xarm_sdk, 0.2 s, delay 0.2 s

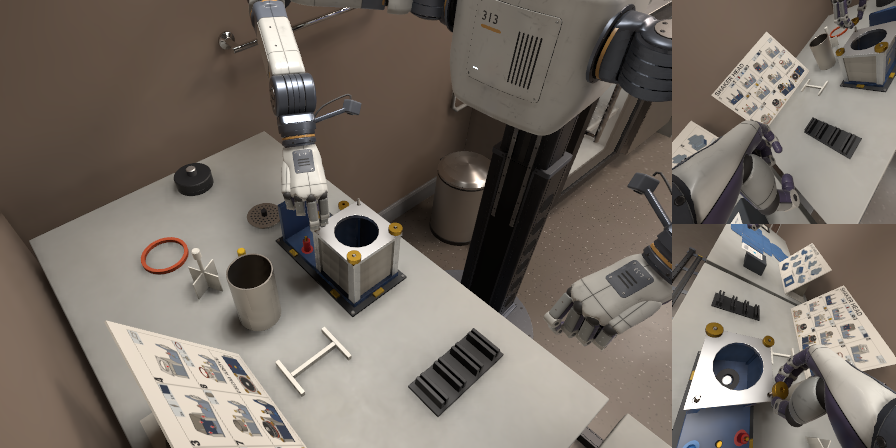R 519 -101 1054, 0 0 -100, 54 84 0, 18, tips 15 28 124, 24 61 125, 6 62 125, -10 43 56, -22 42 51. L 433 354 1098, 0 0 -100, -88 48 0, 20, tips 17 -23 106, 17 -72 108, 6 -44 74, -10 -40 66, -22 -39 59. Base. Camera 907 404 1678, -46 -53 -71, -73 68 -3
right.set_servo_cartesian([518.9, -101.3, 1054.2, 179.9, 0.2, 147.0])
right.set_gripper_position(161)
right.move_thumb(14.5, 28.4, 123.7)
right.move_index(23.6, 61.4, 125.3)
right.move_middle(6.1, 61.8, 125.5)
right.move_ring(-10.2, 42.9, 56.0)
right.move_little(-22.0, 41.9, 50.6)
left.set_servo_cartesian([432.7, 354.1, 1098.3, 179.9, -0.1, -118.4])
left.set_gripper_position(178)
left.move_thumb(16.7, -22.7, 106.0)
left.move_index(16.6, -71.8, 108.0)
left.move_middle(6.3, -43.9, 73.8)
left.move_ring(-10.0, -40.4, 66.0)
left.move_little(-21.6, -39.3, 59.3)
base.move(0.0, 0.0, 0.0)

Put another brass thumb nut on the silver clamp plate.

right.set_servo_cartesian([516.9, -101.8, 1041.2, 179.9, 0.2, 147.0])
right.set_gripper_position(33)
right.move_thumb(15.1, 40.4, 120.3)
right.move_index(22.6, 56.1, 124.0)
right.move_middle(6.0, 56.2, 123.1)
right.move_ring(-10.5, 42.4, 55.9)
right.move_little(-21.6, 41.9, 50.4)
left.set_gripper_position(176)
left.move_thumb(17.0, -22.8, 106.5)
left.move_index(16.5, -72.3, 108.2)
left.move_middle(6.4, -43.1, 73.5)
left.move_ring(-9.5, -40.1, 66.0)
left.move_little(-21.4, -39.4, 59.3)
base.move(0.0, 0.1, 0.0)
